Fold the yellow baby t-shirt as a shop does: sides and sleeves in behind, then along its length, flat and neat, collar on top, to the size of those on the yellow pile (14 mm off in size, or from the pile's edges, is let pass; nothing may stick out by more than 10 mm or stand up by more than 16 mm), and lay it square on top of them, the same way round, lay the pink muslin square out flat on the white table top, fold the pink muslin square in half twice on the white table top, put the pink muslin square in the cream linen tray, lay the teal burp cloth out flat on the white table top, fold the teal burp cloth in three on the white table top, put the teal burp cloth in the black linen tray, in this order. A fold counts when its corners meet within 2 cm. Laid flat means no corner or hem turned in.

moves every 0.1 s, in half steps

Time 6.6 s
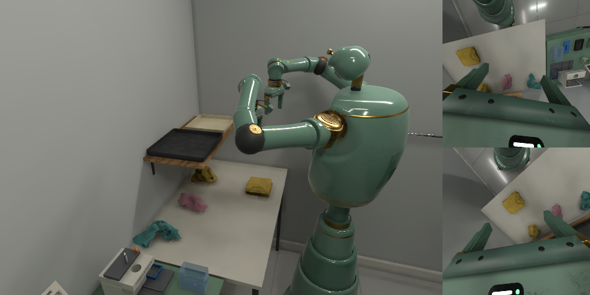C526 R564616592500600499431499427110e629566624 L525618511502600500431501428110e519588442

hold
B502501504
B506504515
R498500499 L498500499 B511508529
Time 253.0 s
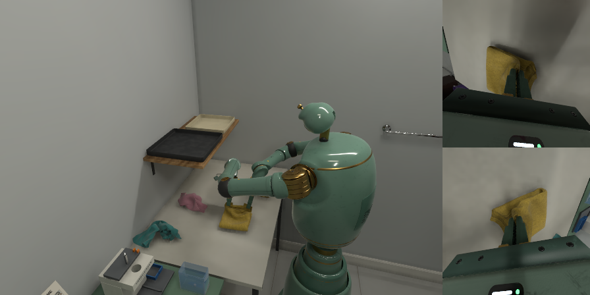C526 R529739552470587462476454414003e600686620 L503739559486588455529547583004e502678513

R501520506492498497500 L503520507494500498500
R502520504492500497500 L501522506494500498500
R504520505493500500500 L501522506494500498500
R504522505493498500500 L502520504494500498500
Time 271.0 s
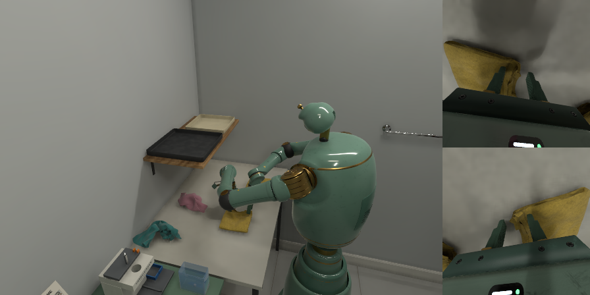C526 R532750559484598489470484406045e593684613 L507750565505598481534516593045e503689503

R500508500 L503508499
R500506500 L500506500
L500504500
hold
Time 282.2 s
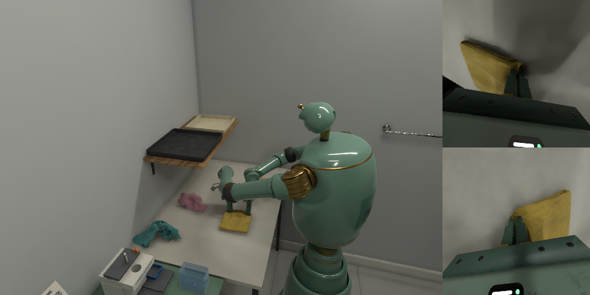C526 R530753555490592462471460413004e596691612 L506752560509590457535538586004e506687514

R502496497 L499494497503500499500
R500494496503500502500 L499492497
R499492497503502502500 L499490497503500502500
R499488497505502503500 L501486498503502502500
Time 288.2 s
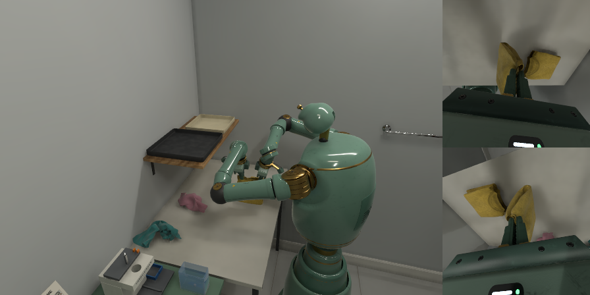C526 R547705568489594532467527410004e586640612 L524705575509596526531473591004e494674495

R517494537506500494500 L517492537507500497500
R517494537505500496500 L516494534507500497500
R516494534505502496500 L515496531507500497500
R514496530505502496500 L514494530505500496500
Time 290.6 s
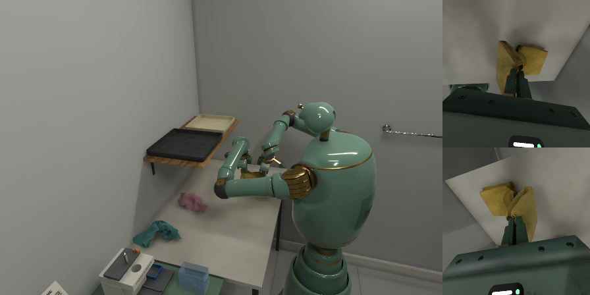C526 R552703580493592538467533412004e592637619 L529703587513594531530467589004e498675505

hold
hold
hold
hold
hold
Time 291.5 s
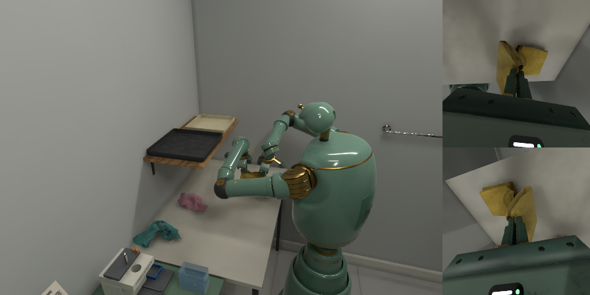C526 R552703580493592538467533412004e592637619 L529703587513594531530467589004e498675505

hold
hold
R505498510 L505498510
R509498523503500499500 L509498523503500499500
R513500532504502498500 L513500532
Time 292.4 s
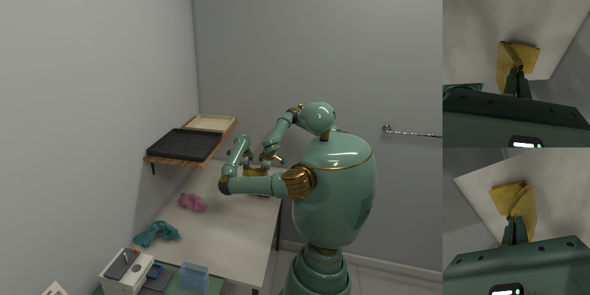C526 R556703591495591540467536413004e599635625 L533703599515593533530464588004e502676515

R518498545505502496500 L517496547506500499500
R518498545 L519498548507500497500
R518498545504500498500e531498522 L517498547
R518498545504500498500 L516498546504500498500
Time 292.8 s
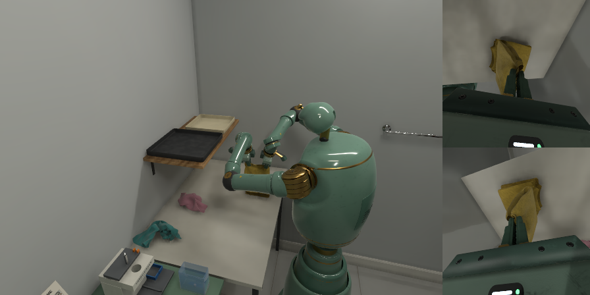C526 R559703600497591542468539414004e606634630 L536703608517592535529461587004e507676523

R518498545505500496500 L517498544504500498500
R516498541 L516500541504498498500
R516498539504502498500 L513500539506498499500
R515498536 L515498536504500498500
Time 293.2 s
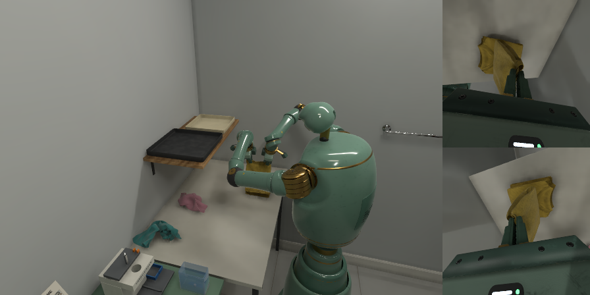C526 R563703609499590544468541415004e612633634 L539703617518591537528459587004e513676530

R515500536 L514500533504500498500
R515500536503500499500 L513500535
R515502536504500498500 L513502535503500499500
R513502535e521504511 L513502535503500499500
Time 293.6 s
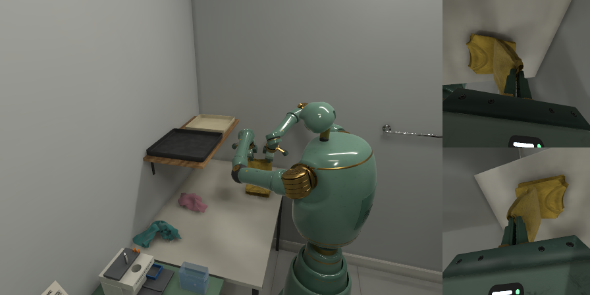C526 R566704618500589545468543416004e618632637 L543704625520590538528458586004e518675535

R512504534504502498500 L513502535506500499500
R512504534 L513502535
R513502532 L513502535
R514504530503500499500 L514504530503500499500
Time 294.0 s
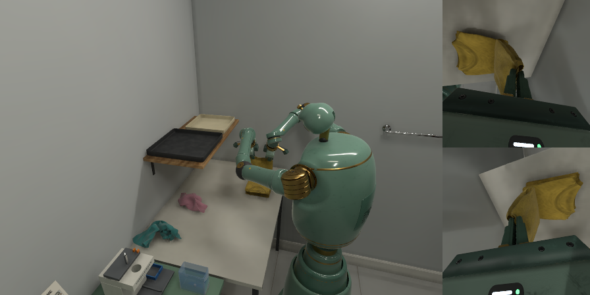C526 R569705625501589547468544416004e623633639 L545705633520590539528456585004e524674541

R514504530 L512504529504500498500
R510504528 L510504528
R510504525501500498500 L510504528
R511504524 L510502525503498499500
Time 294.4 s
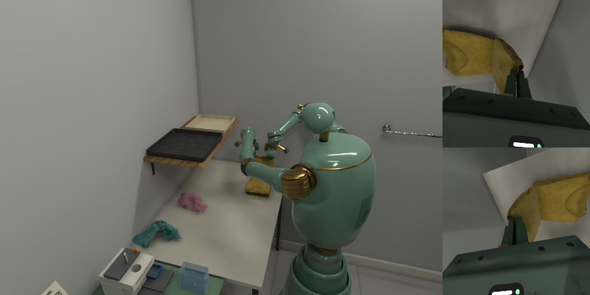C526 R571706631502588547468545417004e628633641 L547706638521589540528455585004e530672546

R509502520503500499500 L509500520
R506500516 L506500516503500499500
R505500510 L506500513
R503500507
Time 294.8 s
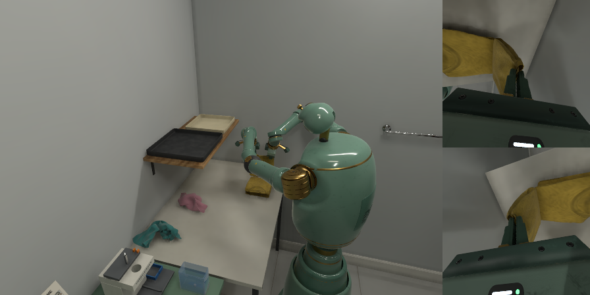C526 R572707635502588548468546417004e630634642 L549707643522588541527454584004e534670548

R502500501501500498500
hold
hold
hold
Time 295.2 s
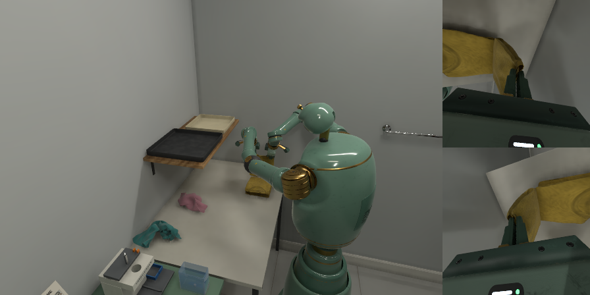C526 R572707635502588548469546417004e630634642 L549707642522588541527454584004e534670549

hold
hold
hold
hold
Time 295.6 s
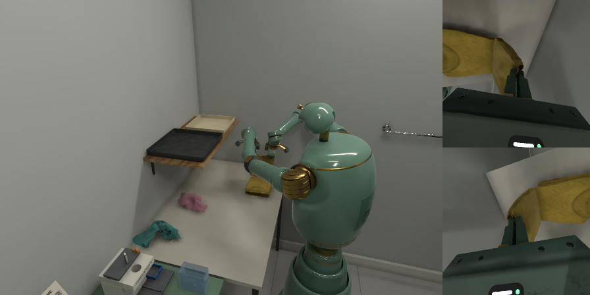C526 R572707635502588548469546417004e630634642 L549707642522588541527454584004e534670549

hold
hold
L501500498
R501502498 L501502498
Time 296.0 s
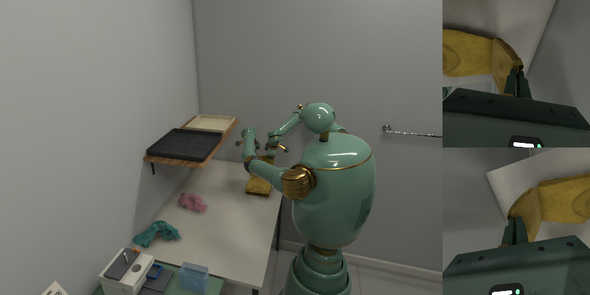C526 R572707635502588548469546417004e630634642 L549707642521588541527454584004e534670548

R501504498 L501504498
R501506498 L502506497
R501506498503500499500 L500506496503500499500
R502508497 L500506496
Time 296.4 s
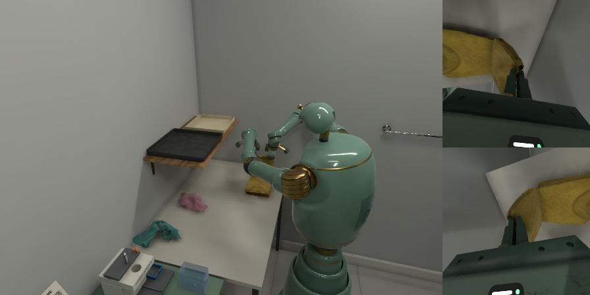C526 R572708635502587548469547417004e629634642 L549708642521588542527453584004e534671548

R502508497 L500506496
R501506498 L499506497
R501506498 L499506497
R499506497503500499500 L499506494503500499500
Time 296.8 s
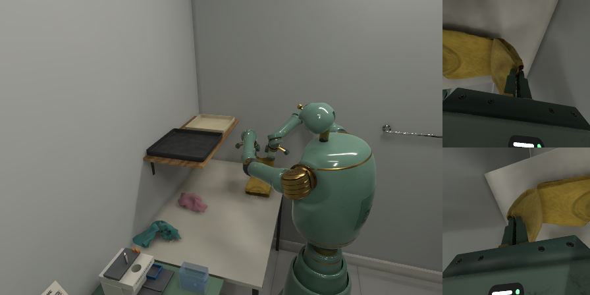C526 R572710634503587549469547418004e629635642 L549710641522588542527453584004e533673547

R499506494 L500506493
R498504492503502499500 L498506492503500499500
R498504489503502499500e485510497 L496504488504500498500
R495504485504500500500 L495504485504500498500
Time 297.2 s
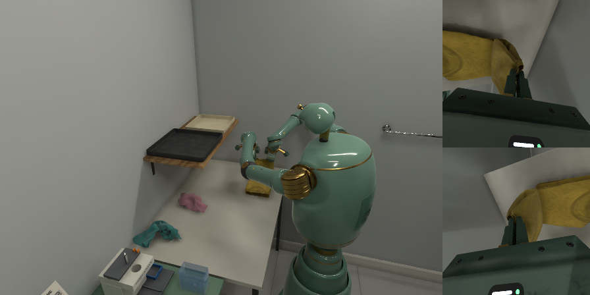C526 R572711632503586551468549419004e626636641 L548711639522587544527451583004e530676545

R494504480506500499500 L495504482504500498500
R492502478506500499500 L494504480504500498500
R494504477506500499500 L494504477506500499500
R494504477506500499500 L495504475506500499500
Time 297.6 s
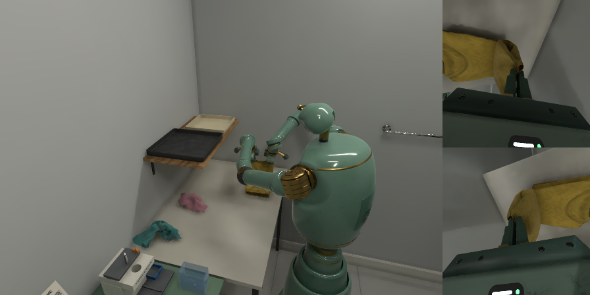C526 R570712628504584553469552420004e621636639 L547712636523585547526448582004e525680540

R492504476507500497500 L492504476507500497500
R493504474 L492506476505500496500
R493504474504500498500 L492504476505500496500
R492504476506500499500 L493506474506500499500
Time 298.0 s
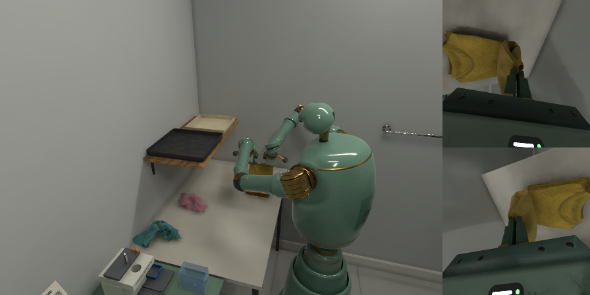C526 R569713623505583556470555422004e614636636 L545713630524583550525445580004e520685534

R494506477507502497500 L494506477506500499500
R494508477507502497500 L492506478506500499500
R494508480506500499500 L493506481507500497500
R495508482506500499500 L493508481507500497500
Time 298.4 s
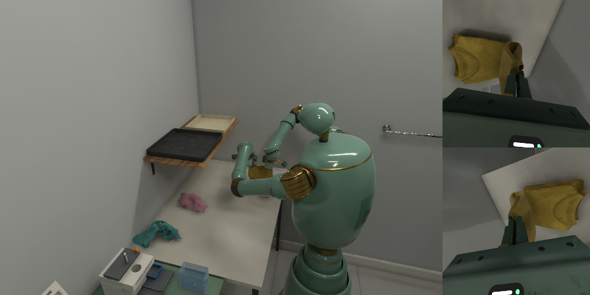C526 R567715618507580560470559425004e607637632 L543715625525580554524441577004e517689528

R493510481506500499500 L496512481506500499500
R493512481506500499500 L494512480506500499500
R493514481506500499500 L493514481507500497500
R496516481506500499500 L493516481507500497500
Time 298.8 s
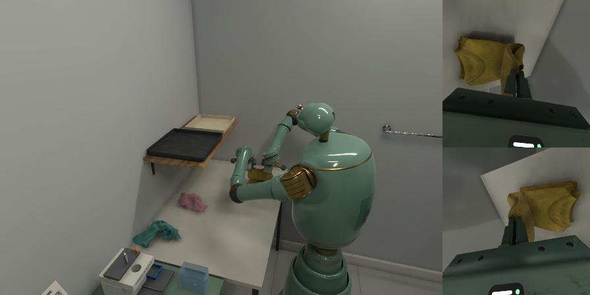C526 R565718614508577563470562427004e601639628 L542718621526578557523437575004e515694522

R496516481508500498500 L495518482507500497500
R493516481508500498500 L495516482
R493518481506500499500 L495516482506500499500
R495518482506500499500e480522483 L496518483507500497500
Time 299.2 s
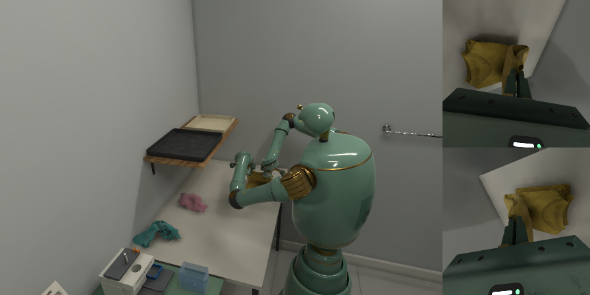C526 R564722611508574566471565430004e595642623 L540722618527576559523435573004e514698516

R496518483506500499500 L497518486507500497500
R498518484506500499500 L497518486506500499500
R497520486 L497520486504500498500
R495516490503500499500 L495516490504498498500
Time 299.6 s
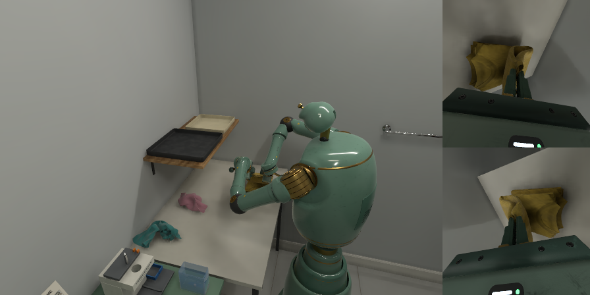C526 R563726608509572569471568433004e591646620 L539726615528573562521432570004e515701511

R498516489503500499500 L497518491
R499516490503500499500 L498516492504500500500
R498518492503500499500 L498518492
R498518492504500498500 L497520491504500498500
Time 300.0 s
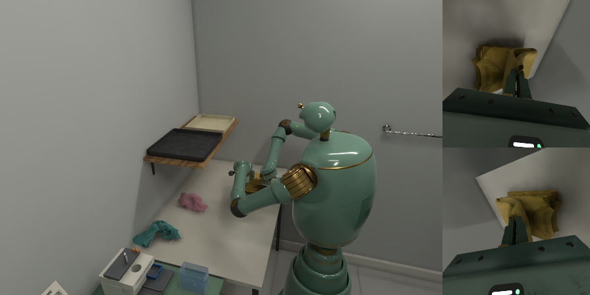C526 R562730606510571570472570434004e589649617 L539730613528571564521430569004e515703508

R497520491 L495520492
R497520491503500499500 L498520492503500499500
R500520493 L499518494503500499500
R500520493503500499500 L499518494503500499500
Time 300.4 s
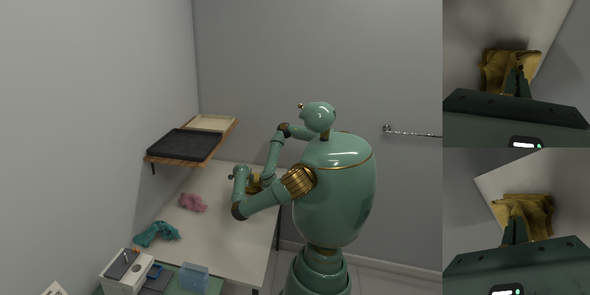C526 R562735604510569571472571435004e586653614 L538735612529570565520429567004e516706505

R497518493 L499518494503500499500
R497516493503500499500 L499518494
R499514494 L499516494503500499500
R499514497502500501500 L499514494
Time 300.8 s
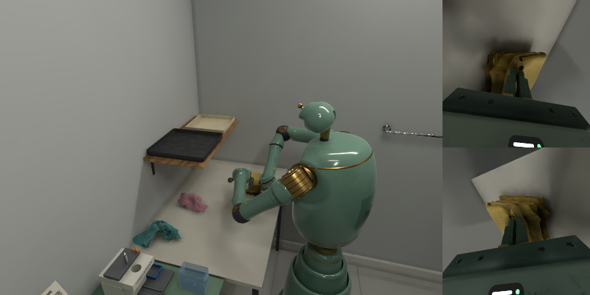C526 R561738603511568572472572436004e585656612 L538739611529569566520428566004e517707503

R499512497502500501500 L499510494
R500508496 L499508497
hold
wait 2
R500500500
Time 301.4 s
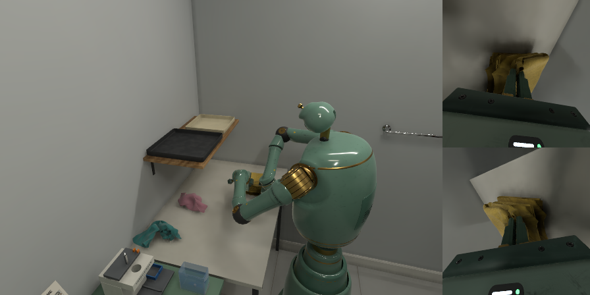C526 R561740602510568573472572437004e584657611 L538740610529569566520428566004e518708502

hold
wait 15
R502502501 L501502498
R502504501 L501504498
R500506500 L500508500
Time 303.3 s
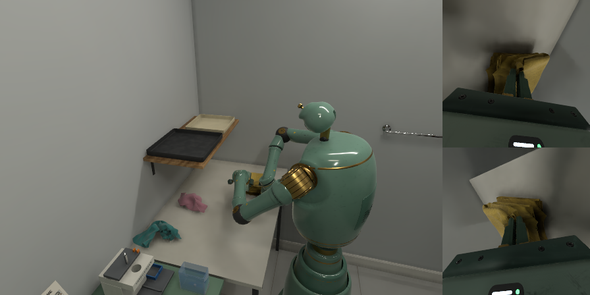C526 R561741603510568573472572437004e584658611 L538741610529569566520428566004e518708502

R501508498 L500508500
R501506498 L501506498
R500504500501500498514 L501506498500498500514
R501502503501500498505 L501504503500500500504
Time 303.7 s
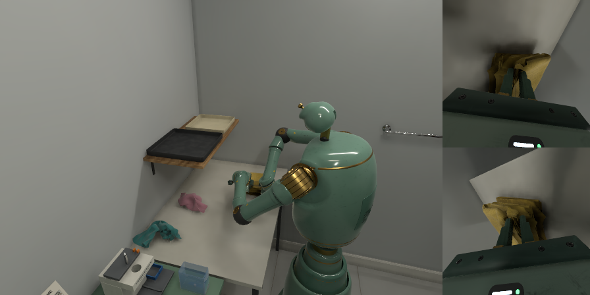C526 R561742602511567573473573437016e584658610 L538742610529569567520428566015e518709502

R501504503500500500497e503508507 L501502506
R501496506 L500496507500500500506
R504496505500500500507 L502492504500500500513
R504494505 L502490504
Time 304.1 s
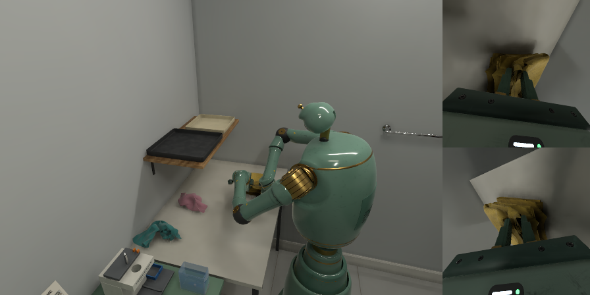C526 R562741603511567573472573437020e584659611 L538741611529569566520428566020e518709503

R501494503 L501494503
R498494499 L500494500
R499492494 L499492494
R496492488 L496492488
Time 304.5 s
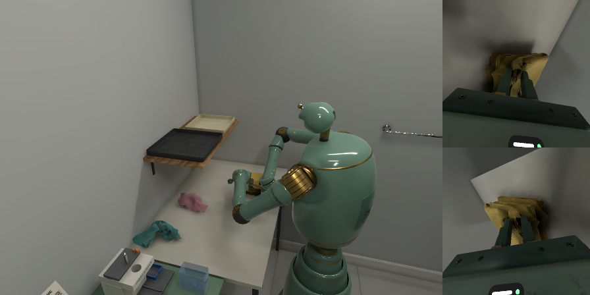C526 R561740603511567573472573437020e584658611 L538740611530569566520428566020e518709503

R495492482 L495492482
R494492477 L495492478
R494492477 L494492477
R494492477 L492492476
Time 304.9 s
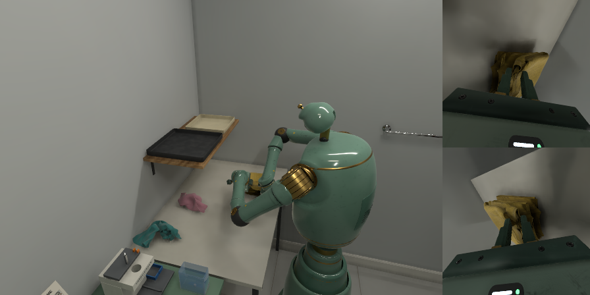C526 R560739598511567573472573437020e582657608 L536739606529569566520428566020e516708499

R494492477 L494492477
R494490477 L495492478
R494490480 L496490481
R495490485 L497488486
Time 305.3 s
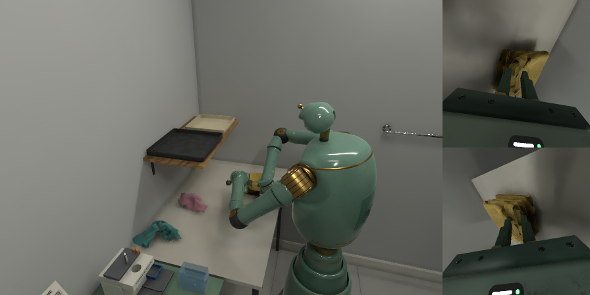C526 R558737594511567573473573437020e580656604 L535737602529569566520428566020e514708494

R497490491 L498490492
R499488497497500501500 L498488496497500501500
R500486500496500502500 L498488499496500502500
R502486501493500503500 L500488500493500503500
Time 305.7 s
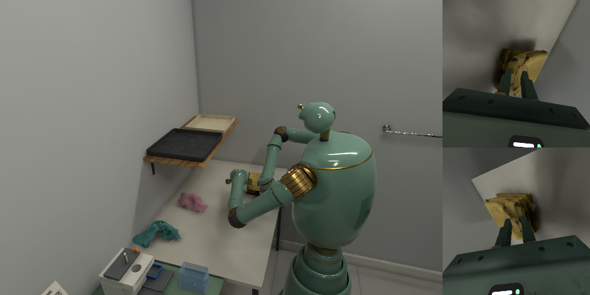C526 R558734593510569572472571436020e580654605 L534734601529570565521429568020e512706494

R503486499489500502500 L500486500491500503500
R503486499486500503500 L499484502487500506500
R502486501483498504500 L499484502484500506500
R502484501483498504500e522484533 L497484501482500505500
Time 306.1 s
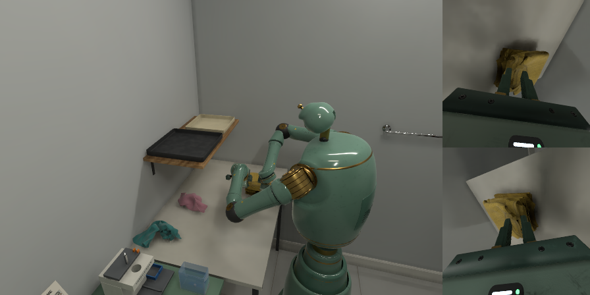C526 R558732593508575565471564429020e584652611 L534732601526576559523436573020e510702498

R503484499481500504500 L496482502481500507500
R503484499481500504500 L497482501481502507500
R502484501481500504500 L497484501481502507500
R500484500481500504500 L497486501481500507500
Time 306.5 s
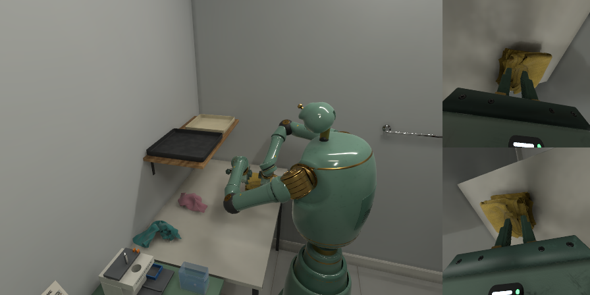C526 R558728593506584554469553421020e589650618 L533728601523585548526447581020e508695505

R500486500481500504500 L497484501483500508500
R503488499483498504500 L497486501484500506500
R503488499486498503500 L497488501485500505500
R501490498489500502500 L498492499488500504500
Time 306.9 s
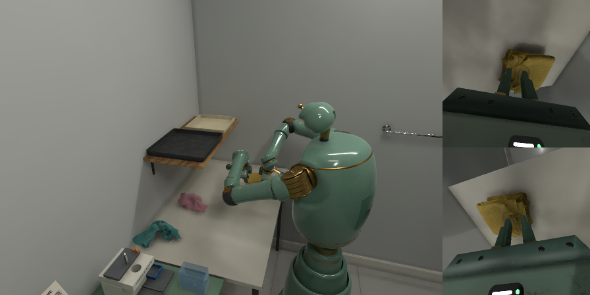C526 R559725593503591542469540414020e595649625 L532725602518591536528460587020e507689512

R500494500492500502500 L500492500492502505500
R501498498494500501500 L500494500
R503498499 L500496500497500501500
hold
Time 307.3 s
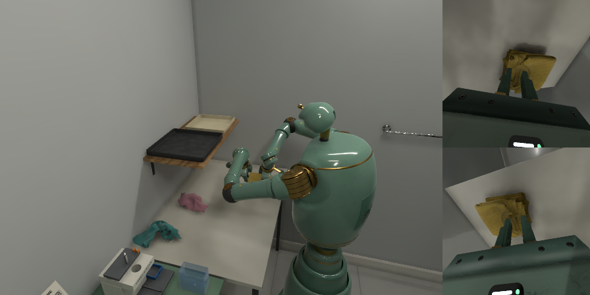C526 R559725593502592539468537413020e598650627 L532724602517593533529463588020e507687514

hold
R503500509 L505500508502500501500
R507500519500500500494 L509500520503500499494
R510500525 L511500526503500499500
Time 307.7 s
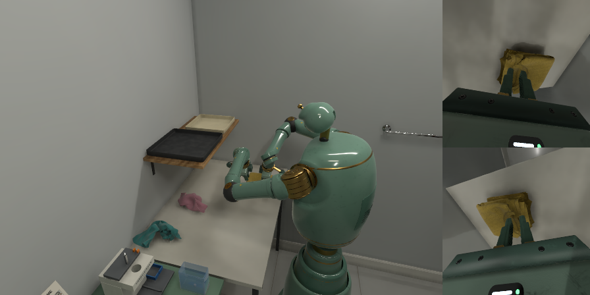C526 R560725596502592539468537413014e599649628 L533725605517592534529462588014e508687516

R509500530 L512500529504500500500
R510500533501500503500 L514500533504500500500
R512500534501500503495 L514500538506500499495
R512502536 L517500540506500499500
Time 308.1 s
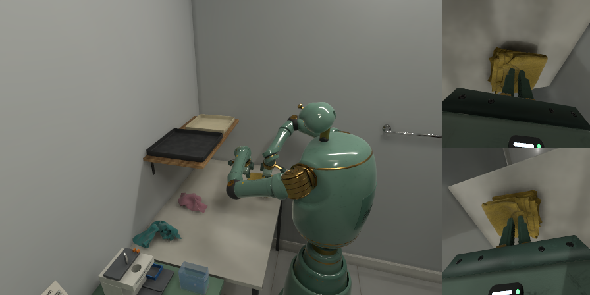C526 R562725603501592539468537413009e604649632 L536725612518591537529459587009e511687521

R514502538 L517500540504500500500
R514500538 L514500540504498500500
R513500539502498501491 L516500541504498500491
R513502539 L514500540504500500500
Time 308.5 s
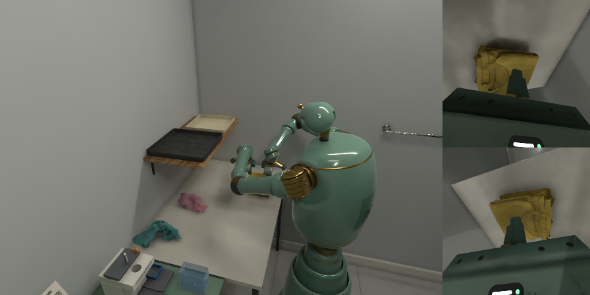C526 R564726612500592539469537413000e611648636 L539725621518590539529457586000e517686528

R512502536499500502500 L514502538504500500500
R512500534e531506518 L513502535
R513502532 L514502533503500499500
R511502531 L513502532
